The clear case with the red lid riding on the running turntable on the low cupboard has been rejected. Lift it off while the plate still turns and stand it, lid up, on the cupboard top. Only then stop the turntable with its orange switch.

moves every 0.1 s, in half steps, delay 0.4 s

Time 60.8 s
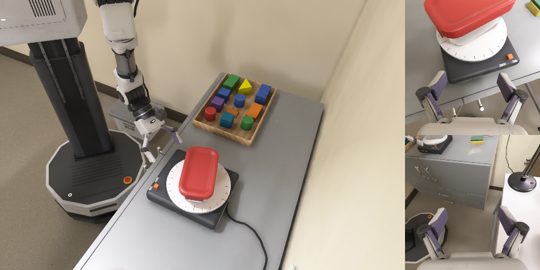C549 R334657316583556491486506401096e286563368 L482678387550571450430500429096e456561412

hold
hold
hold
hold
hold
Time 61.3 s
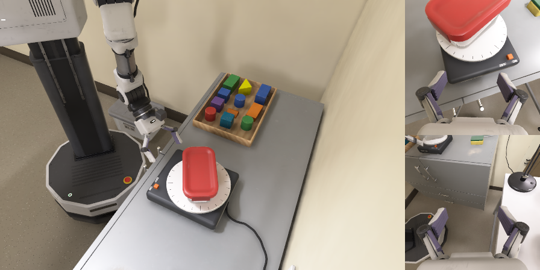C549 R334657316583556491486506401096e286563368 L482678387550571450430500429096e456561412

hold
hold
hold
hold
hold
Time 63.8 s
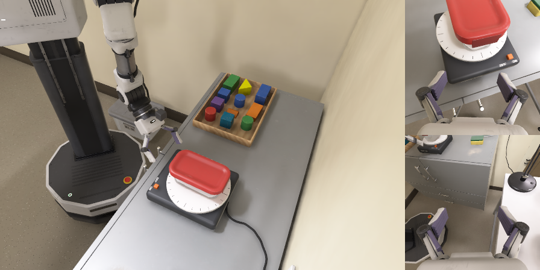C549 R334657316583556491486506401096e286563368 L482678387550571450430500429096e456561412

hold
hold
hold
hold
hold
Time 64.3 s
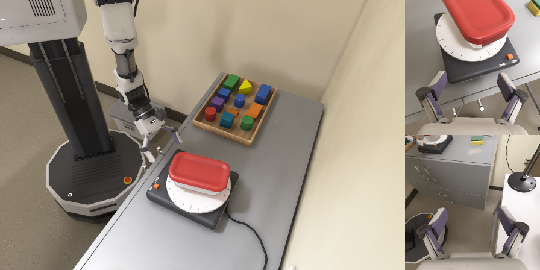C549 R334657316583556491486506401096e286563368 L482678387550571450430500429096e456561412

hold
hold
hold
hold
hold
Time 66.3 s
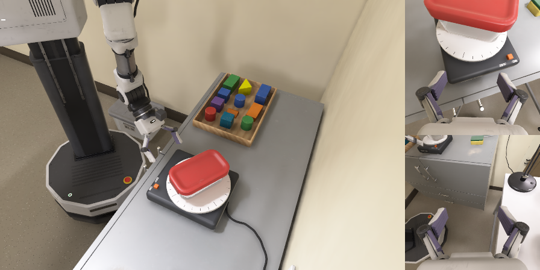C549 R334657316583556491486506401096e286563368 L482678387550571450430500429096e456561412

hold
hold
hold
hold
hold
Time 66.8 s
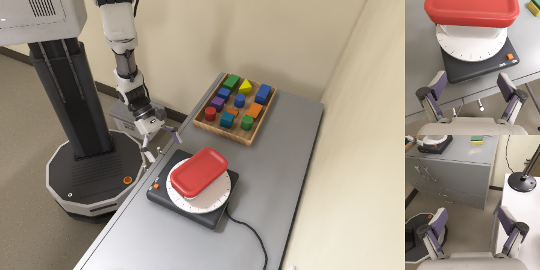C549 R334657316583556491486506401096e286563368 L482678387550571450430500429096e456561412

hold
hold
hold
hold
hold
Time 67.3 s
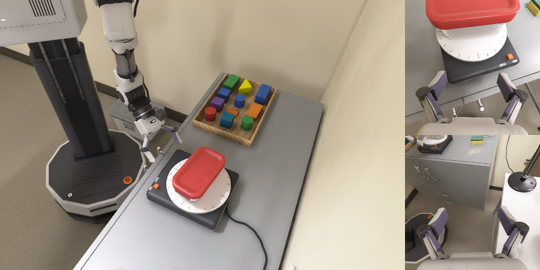C549 R334657316583556491486506401096e286563368 L482678387550571450430500429096e456561412

hold
hold
hold
hold
hold
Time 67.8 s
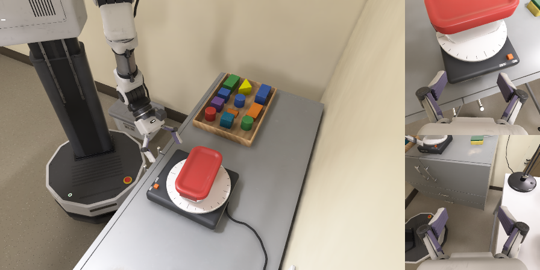C549 R334657316583556491486506401096e286563368 L482678387550571450430500429096e456561412

hold
hold
hold
hold
hold
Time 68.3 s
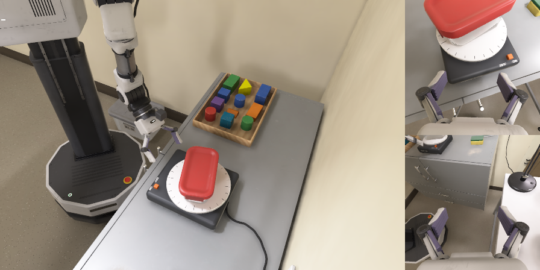C549 R334657316583556491486506401096e286563368 L482678387550571450430500429096e456561412

hold
hold
L518498492
L539500480
L552502469
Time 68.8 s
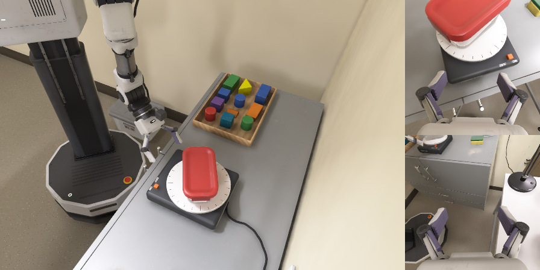C549 R334657316583556491486506401096e286563368 L482678387550571450430500429096e456561412

L554506464
L548504465
L539504469
L528502474
L520498477
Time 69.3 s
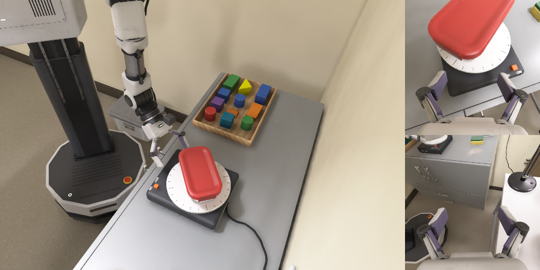C549 R334657316583556491486506401096e286563368 L490678382550571450430500429096e461561414

L515496484
L508498490
L505500496
hold
hold
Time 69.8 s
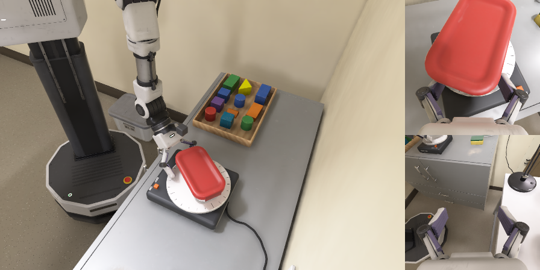C549 R334657316583556491486506401096e286563368 L498679375550571450430500429096e467563416

hold
hold
hold
L501498506
hold
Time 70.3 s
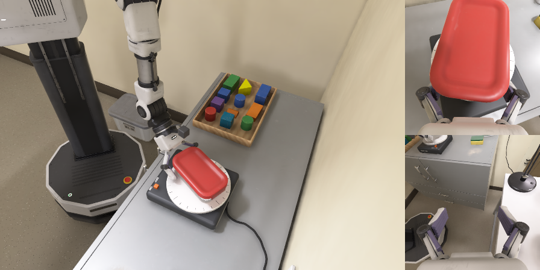C549 R334657316583556491486506401096e286563368 L499679373550571450430500429096e467564416

L502496504
hold
L501498502
hold
L496500506
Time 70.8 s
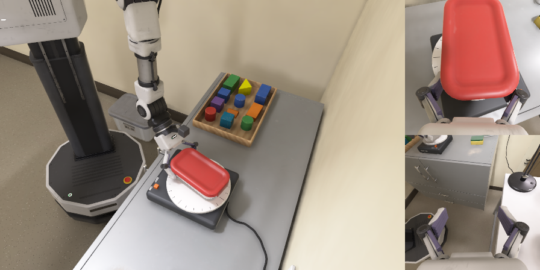C549 R334657316583556491486506401096e286563368 L499679373550571450430500429096e467563416

L479496521
L458492539
L444484555
L439478559
L449478552
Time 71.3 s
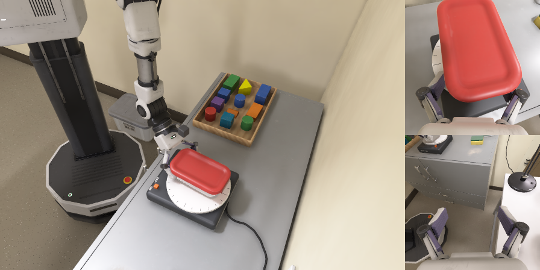C549 R334657316583556491486506401096e286563368 L498679374550571450430500429096e467563416

L462482542
L480490523
hold
hold
L502500504
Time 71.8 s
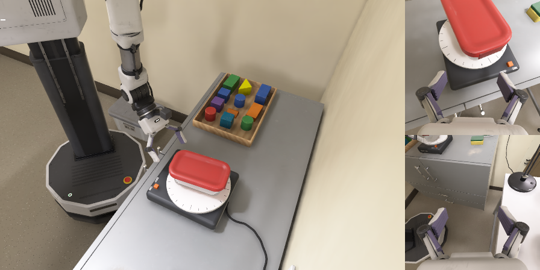C549 R334657316583556491486506401096e286563368 L485675386550571450430500429096e459558414

hold
hold
hold
hold
hold
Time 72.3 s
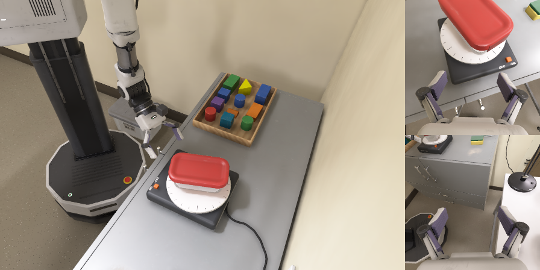C549 R334657316583556491486506401096e286563368 L483674388550571450430500429096e457557413

hold
hold
hold
hold
hold
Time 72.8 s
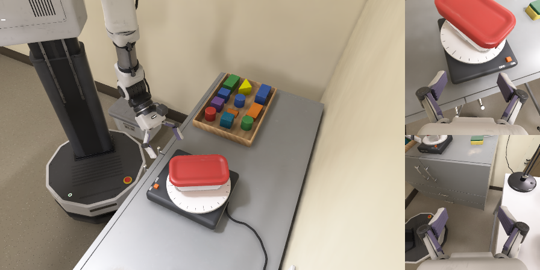C549 R334657316583556491486506401096e286563368 L483674388550571450430500429096e457557413

hold
hold
hold
hold
hold
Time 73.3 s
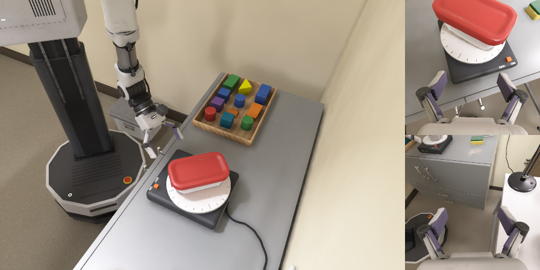C549 R334657316583556491486506401096e286563368 L483674388550571450430500429096e457557413

hold
hold
hold
hold
hold
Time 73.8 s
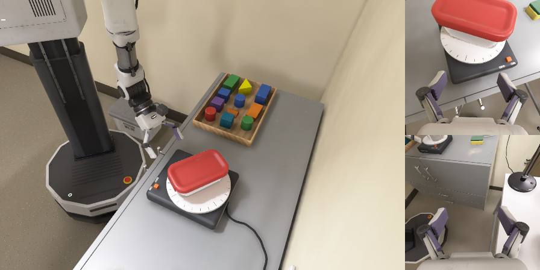C549 R334657316583556491486506401096e286563368 L483674388550571450430500429096e457557413

hold
hold
hold
hold
hold
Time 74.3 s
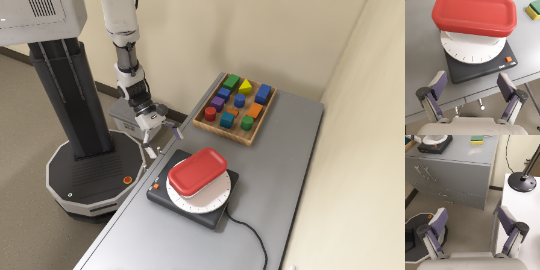C549 R334657316583556491486506401096e286563368 L483674388550571450430500429096e457557413

hold
hold
hold
hold
hold
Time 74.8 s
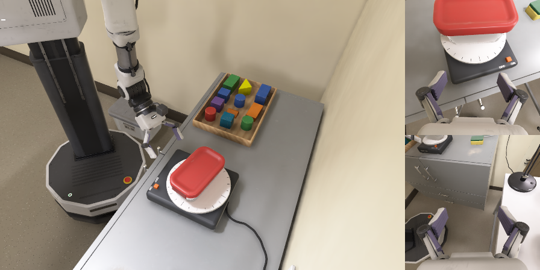C549 R334657316583556491486506401096e286563368 L483674388550571450430500429096e457557413

hold
hold
hold
hold
hold
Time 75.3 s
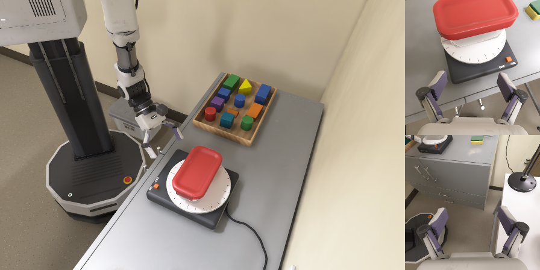C549 R334657316583556491486506401096e286563368 L483674388550571450430500429096e457557413

hold
hold
hold
hold
hold
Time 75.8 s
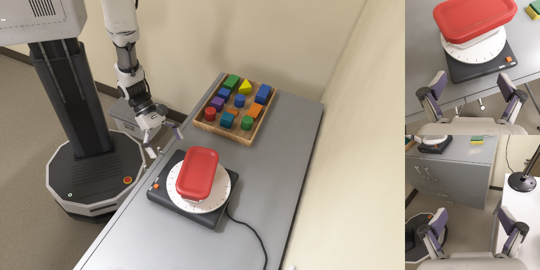C549 R334657316583556491486506401096e286563368 L483674388550571450430500429096e457557413

hold
hold
hold
hold
hold
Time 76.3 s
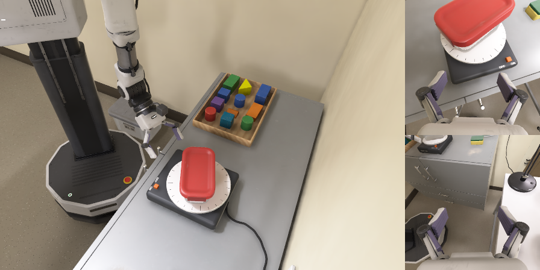C549 R334657316583556491486506401096e286563368 L483674388550571450430500429096e457557413

hold
hold
hold
hold
hold
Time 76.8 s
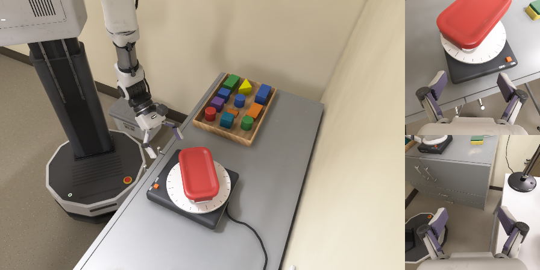C549 R334657316583556491486506401096e286563368 L483674388550571450430500429096e457557413

hold
hold
hold
hold
hold
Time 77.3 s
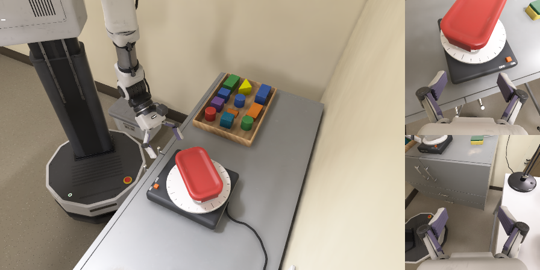C549 R334657316583556491486506401096e286563368 L483674388550571450430500429096e457557413

hold
hold
hold
hold
hold
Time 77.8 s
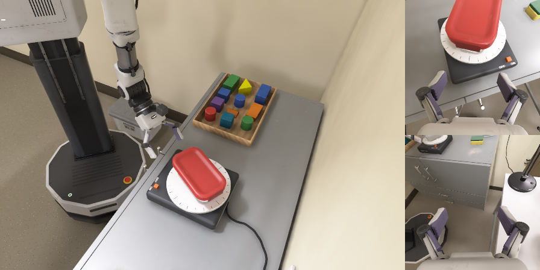C549 R334657316583556491486506401096e286563368 L483674388550571450430500429096e457557413

hold
hold
hold
hold
hold
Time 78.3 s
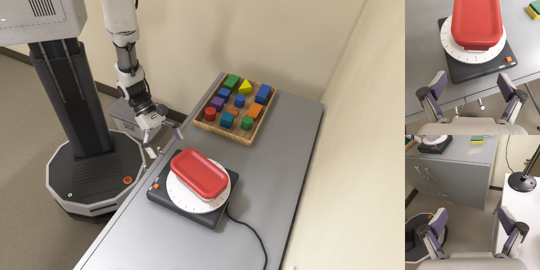C549 R334657316583556491486506401096e286563368 L483674388550571450430500429096e457557413

hold
hold
hold
hold
hold
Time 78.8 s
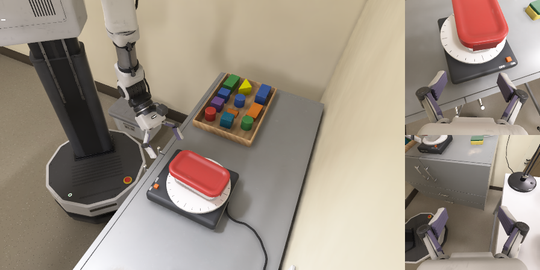C549 R334657316583556491486506401096e286563368 L483674388550571450430500429096e457557413

hold
hold
hold
hold
hold
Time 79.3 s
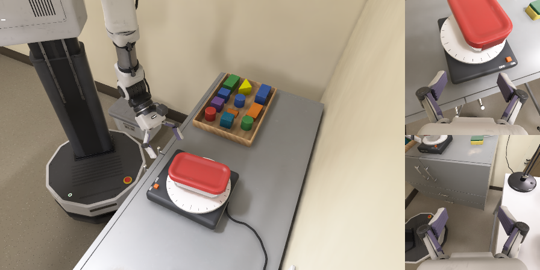C549 R334657316583556491486506401096e286563368 L483674388550571450430500429096e457557413

hold
hold
hold
hold
hold
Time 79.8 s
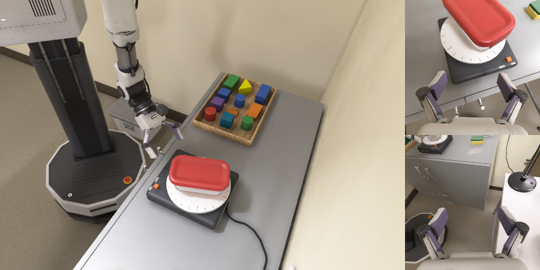C549 R334657316583556491486506401096e286563368 L483674388550571450430500429096e457557413

hold
hold
hold
hold
hold
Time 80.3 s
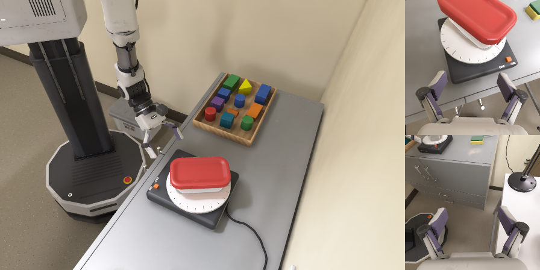C549 R334657316583556491486506401096e286563368 L483674388550571450430500429096e457557413

hold
hold
hold
hold
hold
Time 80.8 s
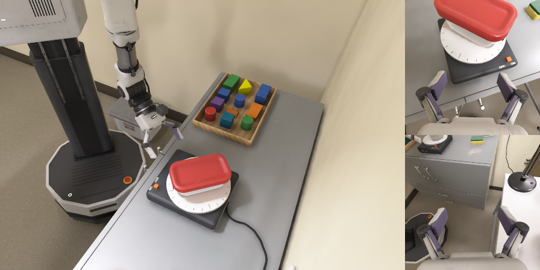C549 R334657316583556491486506401096e286563368 L483674388550571450430500429096e457557413

hold
hold
hold
hold
hold
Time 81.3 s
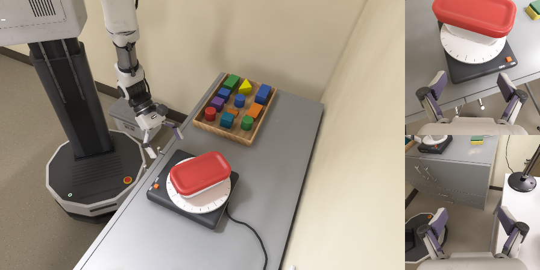C549 R334657316583556491486506401096e286563368 L483674388550571450430500429096e457557413

hold
hold
hold
hold
hold
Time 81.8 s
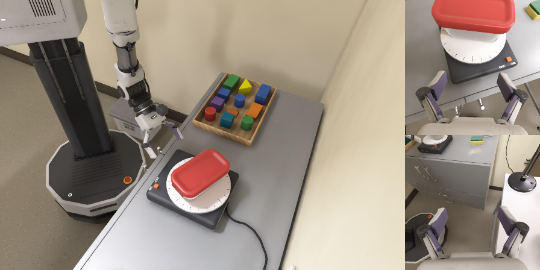C549 R334657316583556491486506401096e286563368 L483674388550571450430500429096e457557413

hold
hold
hold
hold
hold
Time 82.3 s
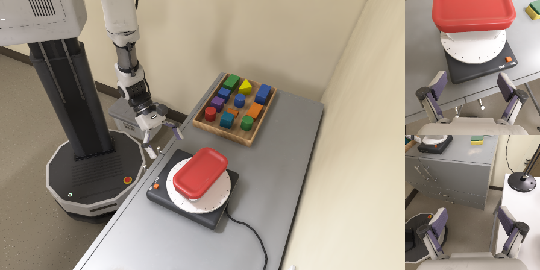C549 R334657316583556491486506401096e286563368 L483674388550571450430500429096e457557413

hold
hold
hold
hold
hold
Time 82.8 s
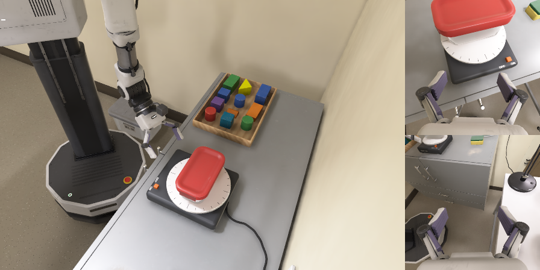C549 R334657316583556491486506401096e286563368 L483674388550571450430500429096e457557413

hold
hold
hold
hold
hold
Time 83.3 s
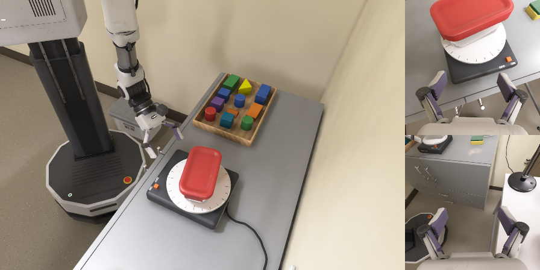C549 R334657316583556491486506401096e286563368 L483674388550571450430500429096e457557413

hold
hold
hold
hold
hold
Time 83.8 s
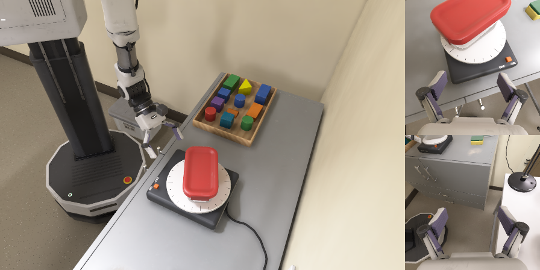C549 R334657316583556491486506401096e286563368 L483674388550571450430500429096e457557413

hold
hold
hold
hold
hold
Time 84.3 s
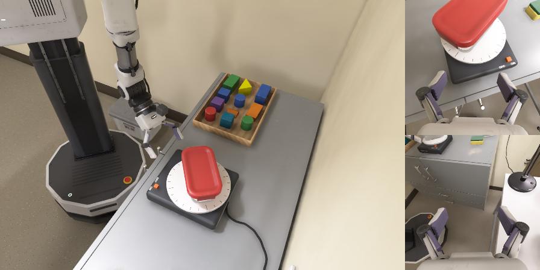C549 R334657316583556491486506401096e286563368 L483674388550571450430500429096e457557413

hold
hold
hold
hold
hold
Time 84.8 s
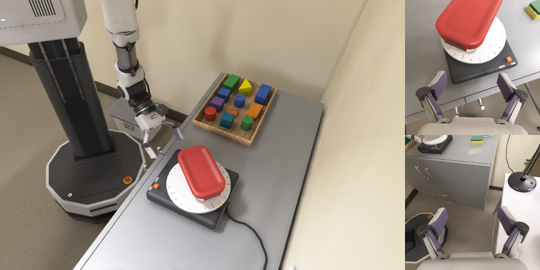C549 R334657316583556491486506401096e286563368 L483674388550571450430500429096e457557413

hold
hold
hold
hold
hold
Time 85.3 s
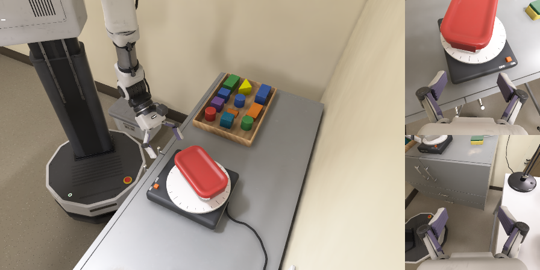C549 R334657316583556491486506401096e286563368 L483674388550571450430500429096e457557413

hold
hold
hold
hold
hold
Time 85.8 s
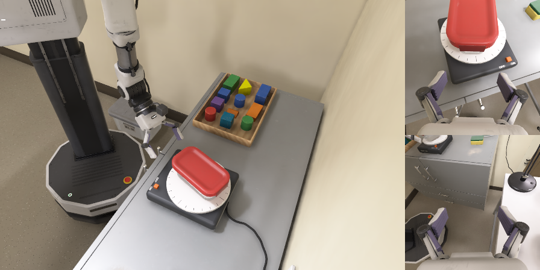C549 R334657316583556491486506401096e286563368 L483674388550571450430500429096e457557413

hold
hold
hold
hold
hold
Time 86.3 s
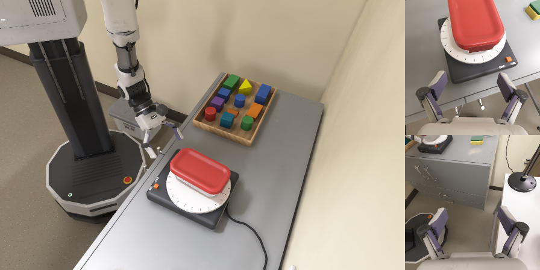C549 R334657316583556491486506401096e286563368 L483674388550571450430500429096e457557413

hold
hold
hold
hold
hold
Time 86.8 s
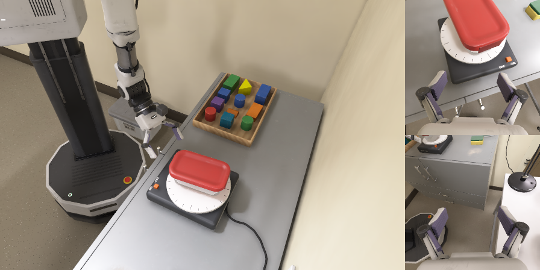C549 R334657316583556491486506401096e286563368 L483674388550571450430500429096e457557413

hold
hold
hold
hold
hold
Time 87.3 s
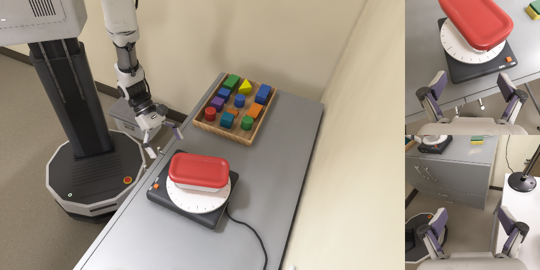C549 R334657316583556491486506401096e286563368 L483674388550571450430500429096e457557413

hold
hold
hold
hold
hold
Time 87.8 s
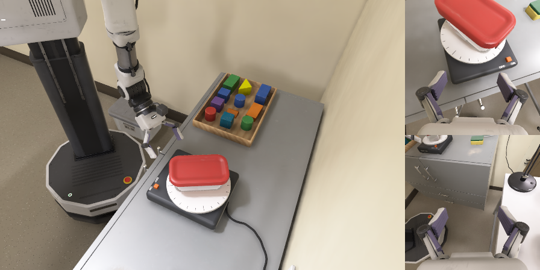C549 R334657316583556491486506401096e286563368 L483674388550571450430500429096e457557413

hold
hold
hold
hold
hold
